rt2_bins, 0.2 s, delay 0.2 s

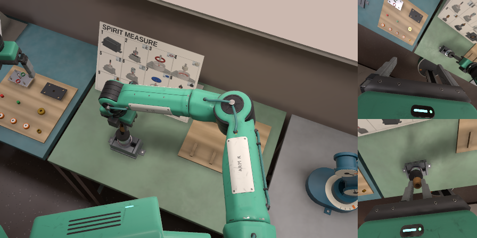R 568 125 182, 0 0 -100, -33 -94 0, 22. L 604 421 433, 1 -1 -100, 0 -100 1, 110. Base. Camera 30 -101 1326, 45 2 -89, 6 -100 0

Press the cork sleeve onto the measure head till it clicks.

0 128 128 128 128 128 128 255 128 128 128 128 128 128 0 128 128 128
